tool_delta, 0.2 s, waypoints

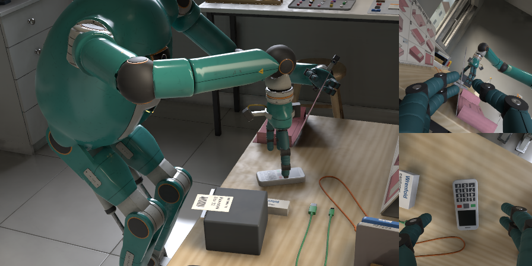R 137 662 1099, 0 100 -1, -7 1 100, 107, tips 0 -62 146, 12 62 147, -12 62 147. L 305 643 1471, -20 -31 -93, -81 -48 33, 19, tips 0 19 145, 12 -17 147, -12 -17 147. Base. Camera 725, -4 47 88, 100 8 0

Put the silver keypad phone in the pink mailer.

R499502514499500500486t500506500i500490500m500490500 Lt500501500i500500500m500500500 B500500500
